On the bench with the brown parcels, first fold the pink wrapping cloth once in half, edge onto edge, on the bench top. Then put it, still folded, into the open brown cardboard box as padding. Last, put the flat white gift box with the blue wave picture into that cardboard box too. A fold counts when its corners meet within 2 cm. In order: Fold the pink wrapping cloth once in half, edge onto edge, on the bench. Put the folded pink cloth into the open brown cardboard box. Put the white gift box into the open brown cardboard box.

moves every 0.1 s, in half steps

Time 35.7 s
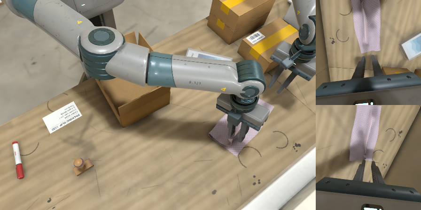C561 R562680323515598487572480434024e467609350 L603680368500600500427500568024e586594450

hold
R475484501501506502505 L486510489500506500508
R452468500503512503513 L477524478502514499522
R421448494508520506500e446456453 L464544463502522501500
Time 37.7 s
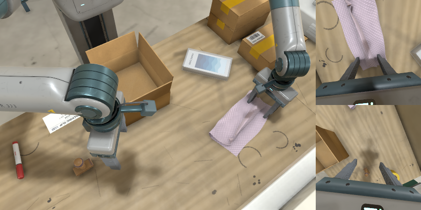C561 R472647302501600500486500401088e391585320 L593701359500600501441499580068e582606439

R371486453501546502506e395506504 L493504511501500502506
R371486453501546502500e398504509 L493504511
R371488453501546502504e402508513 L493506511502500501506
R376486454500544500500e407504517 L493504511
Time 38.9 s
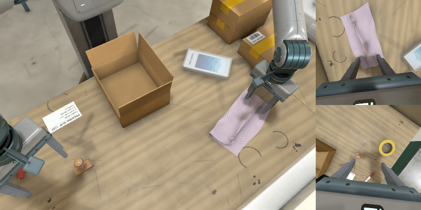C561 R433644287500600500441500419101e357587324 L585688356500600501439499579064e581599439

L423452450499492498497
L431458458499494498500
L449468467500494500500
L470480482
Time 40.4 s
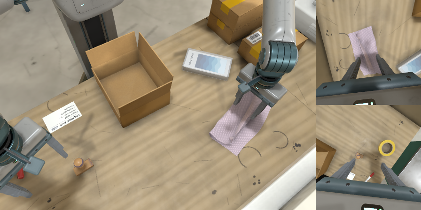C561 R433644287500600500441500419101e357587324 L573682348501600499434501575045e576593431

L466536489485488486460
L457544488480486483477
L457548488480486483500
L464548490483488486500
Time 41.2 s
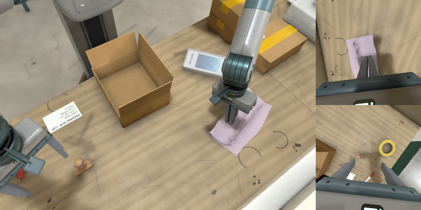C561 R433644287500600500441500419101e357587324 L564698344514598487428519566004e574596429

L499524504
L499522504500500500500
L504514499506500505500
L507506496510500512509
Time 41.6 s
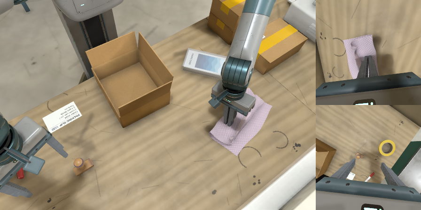C561 R433644288500600500442500419101e357587324 L564701344513598488428517567005e574598428

L512504492512500513500
L512506492512500513512
L516504491509500510500
L516506489507500508515
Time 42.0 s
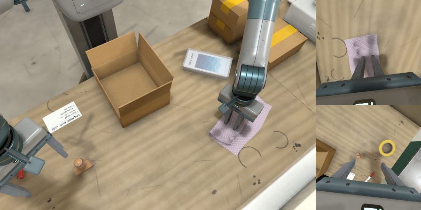C561 R433644287500600500441500419101e357587324 L566701342505600495427507568038e573602425

L519504486504500505500
L521504485503500503520
L522504483502500501500
L521504485502500501519
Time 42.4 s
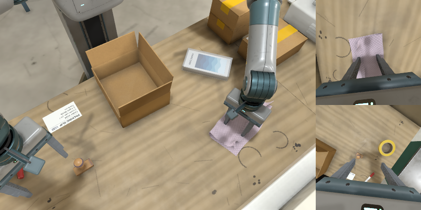C561 R433644287500600500441500419101e357587324 L569701339503600498426503568075e571605422

L521504485501500502500
L521504485500500500518
L521502485
L516502489499500498512
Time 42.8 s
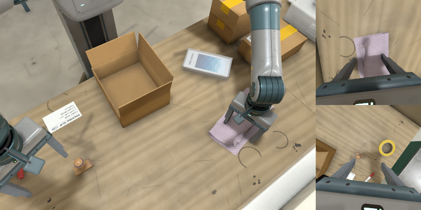C561 R433644287500600500441500419101e357587324 L572701336501600499426502568109e568608419

L512502492
L506498498
L504480501
L504458505498500499496e501470502
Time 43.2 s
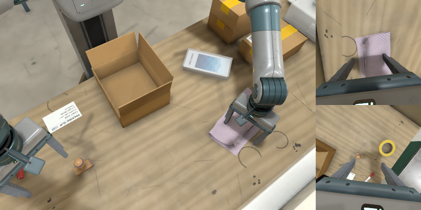C561 R433644287500600500441500419101e357587324 L573700335502600499426502568110e567609418

L508438512498506499500e507458510
L511434524500512500489
L520440540500526500500
R501496504 L528448552502536501490
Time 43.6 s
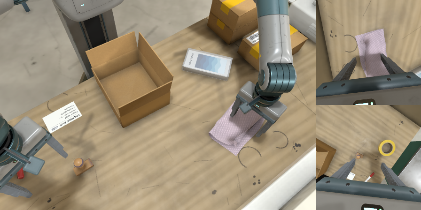C561 R433644287500600500441500419101e357587324 L575689339502600499433502574085e570601422

L535452563502544501500
L536454566502546501489
L536454571502548501500
L536454571501548502490
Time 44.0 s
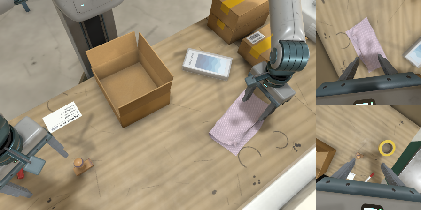C561 R433644288500600500442500419101e357587324 L582681350501600499456501590064e577595433

L535456569502546501500
L534458565502542501496
L526466553502534501500
L520474540502526501500
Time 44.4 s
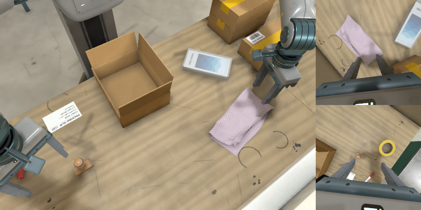C561 R433644288500600500441500419101e357587324 L587675361500600500479501598060e583592445

L511484522
L505492511
L499498504500502500500
hold
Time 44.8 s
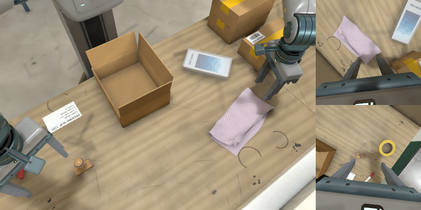C561 R433644287500600500441500419101e357587324 L588674362500600500484500599060e584591447

hold
L494502495500494500497
L486504488500486500491
L474510474500474500500
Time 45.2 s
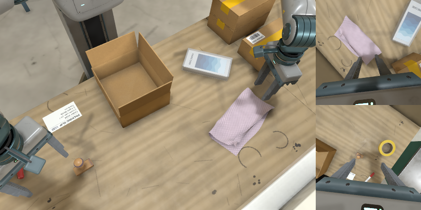C561 R434644288500600500442499419101e357587324 L587674361500600500480500598051e584592446

L467514466500466500494
L461518459500460500500
L458518456500458500493e469504445
L456518457500456500500
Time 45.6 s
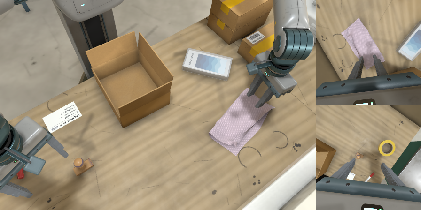C561 R433644287500600500441500419101e357587324 L580678354500600501457499590038e580593439

L458516456500456500494
L458518456498456501500
L458518456498456501493
L456520457498456501500
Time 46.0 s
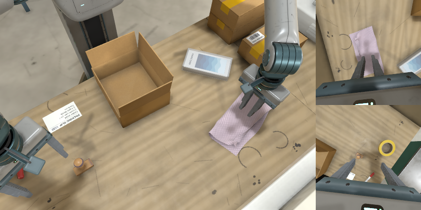C561 R433644287500600500441500419101e357587324 L573681346499600501435499576025e575594430

L456518457499456498493
L456518457499458498500
L458518456499458498494
L458518456498456501500
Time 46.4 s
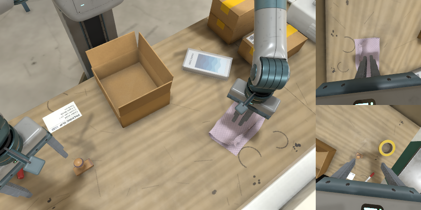C561 R433644287500600500441500419101e357587324 L565685338500600501417500556012e569596421

L458518456498456501496
L461516459498458501500
L462514463500462500500
L471512471500470500500
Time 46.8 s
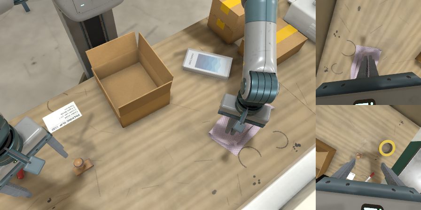C561 R433644287500600500441500419101e357587324 L559688330500600501406499534006e562599414

L479508479500478500500
L489504491
L495500497498496499504
L499498502498500499504
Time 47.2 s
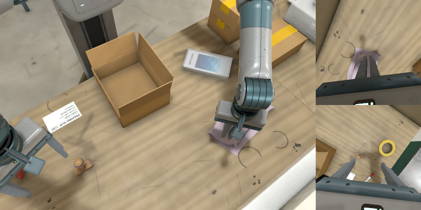C561 R433644287500600500441500419101e357587324 L556689328500600500404500527010e559600411

L501498504498500501497
L501498504500500500500
hold
hold
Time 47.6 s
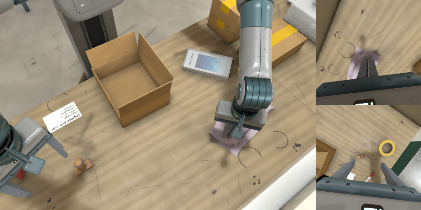C561 R433644287500600500442500419101e357587324 L556689328500600500404500527004e559600411

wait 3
L501498504
L504498505
hold
L504498505
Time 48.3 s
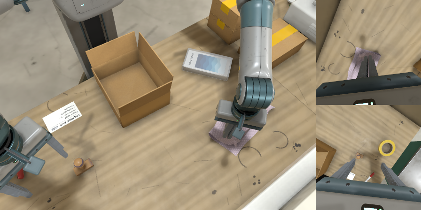C561 R433644287500600500441500419101e357587324 L557689328500600500404500527004e559600411

hold
hold
hold
L502502501499494496500
L504506501498486492500
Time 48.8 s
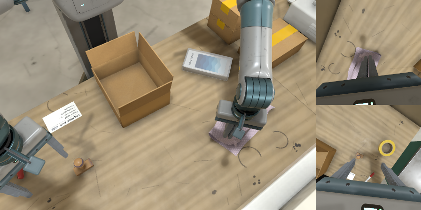C561 R433644287500600500441500419101e357587324 L557689328501600500403501526004e559600411

L506512500496478487500
L506518500495472485500
L504530499496478487500
L504542501498486492500
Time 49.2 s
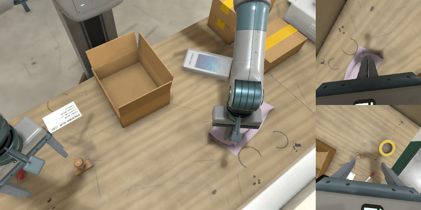C561 R433644287500600500441500419101e357587324 L558693327509600499401509512004e558599410

L502544501
L503536503
L501528504
L499524504e490518488
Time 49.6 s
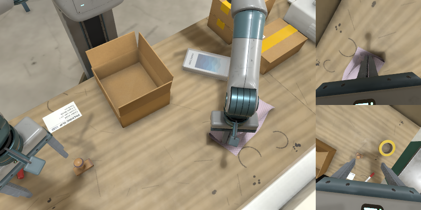C561 R433644287500600500442500419101e357587324 L559700327510600499401510510004e557603409

L503514503501500504500
L509506502500500508509
L515504502501500510500
L517504501500500508521
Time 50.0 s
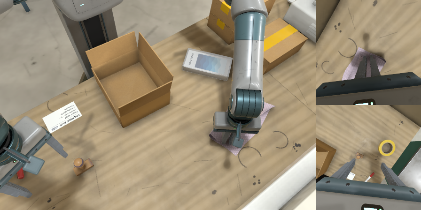C561 R433644288500600500441500419101e357587324 L560701327506600499401506510013e557605409

L520504503500500506500
L521504502499500504515
L526504503
L528504502501500502520
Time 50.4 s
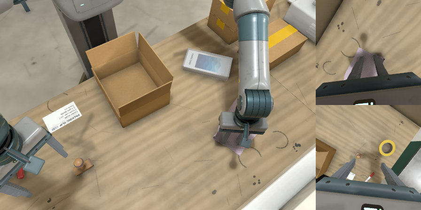C561 R433644288500600500441500419101e357587324 L563701327503600499401503510054e558607409

L530504502
L530504502501500502521
L523504501501500502500
L515504502501500502505
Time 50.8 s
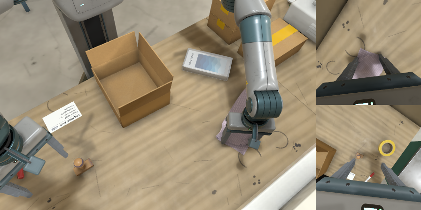C561 R433644287500600500442500419101e357587324 L568701326501600500401501510085e557610409

hold
L503500503
L501486504
L501468504
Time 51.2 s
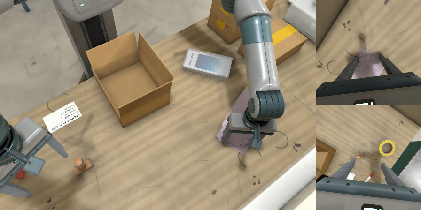C561 R433644287500600500441500419101e357587324 L568700326501600500401501510085e557610408

L495452506499504498500
L485446505500508500500
L471446507500516500500
L461448508501522502500
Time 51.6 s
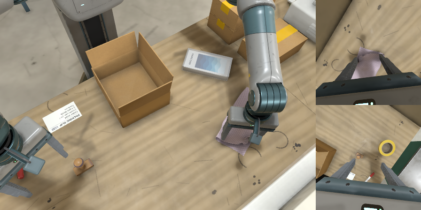C561 R433644288500600500441500419101e357587324 L565691326501600500401501516085e558604410

L461456509501524502500
L469464507501520502500
L481480506501512502500
hold
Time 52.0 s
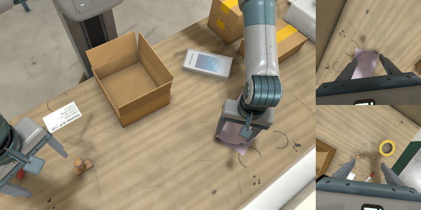C561 R433644287500600500441500419101e357587324 L560686327501600500404501527085e559599411

hold
L499498504
hold
L501498504498500501497
L506500505498492501500
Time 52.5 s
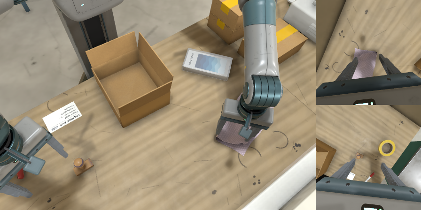C561 R433644287500600500442500419101e357587324 L560686327500600500404500527082e559599411

L510502505500484500494
L519504507500470500500
L523508508500462500494
L529510508500454500500
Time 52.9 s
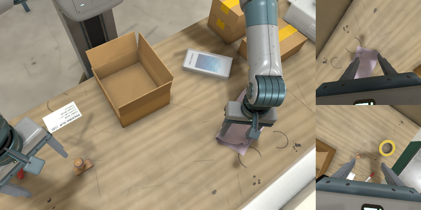C561 R433644287500600500441500419101e357587324 L563687328500600500400500509071e559600411

L529510508500452500493
L531510507500452500500
L530510510500452500495
L530510510498454501500
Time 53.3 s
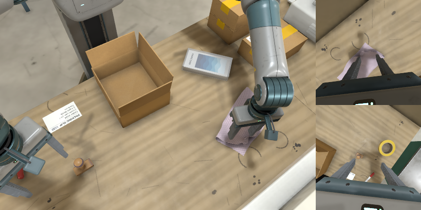C561 R433644287500600500441500419101e357587324 L569689329500600500402500480059e560602412

L528510508498456501500
L523508508500464500500
L516504506500474500500
L508502506500486500500
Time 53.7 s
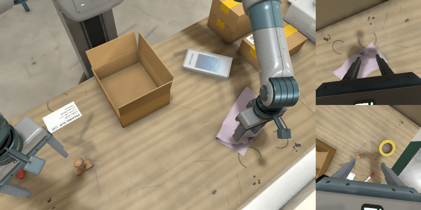C561 R433644287500600500442500419101e357587324 L572691329499600500408499461059e561603412

L506498505500494500497
L503498503500498500500
hold
L499498502
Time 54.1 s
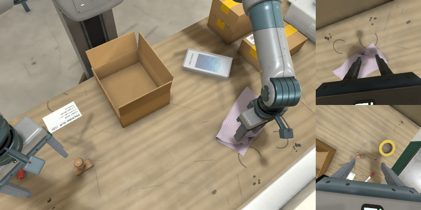C561 R433644287500600500441500419101e357587324 L573691329499600500409499459056e560604412

hold
L499498504
hold
hold
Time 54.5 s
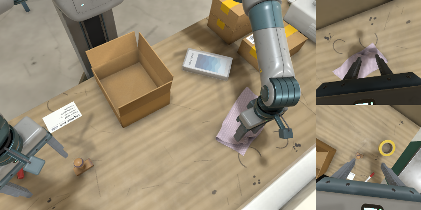C561 R433644287500600500441500419101e357587324 L573691329499600500409499459056e561603412

L504514505499498498504
L506530505499494498505
L507540504
L506536505500494500500
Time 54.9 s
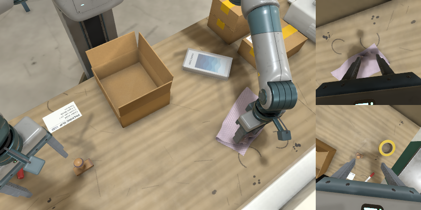C561 R433644287500600500441500419101e357587324 L574696329500600500410500457061e560606412

L503528503
L501522504
L499522504
L499520504
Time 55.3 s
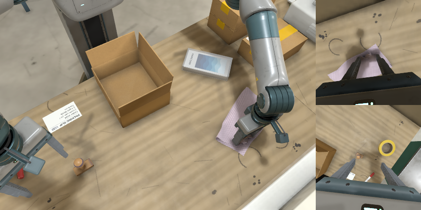C561 R433644287500600500441500419101e357587324 L574701330500600500410500456061e560609411

L497514503
L494506500500500500506
L492508500
L491506498500500500507
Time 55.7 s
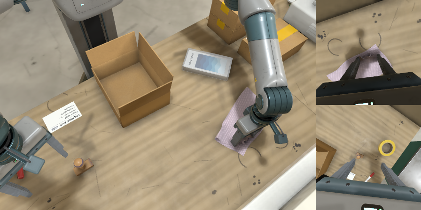C561 R433644288500600500442500419101e357587324 L574701329500600500410500455072e559610411

L489506499
L489506499500502500506
Re504502499 L489506499e486504489
L489506499500500500506
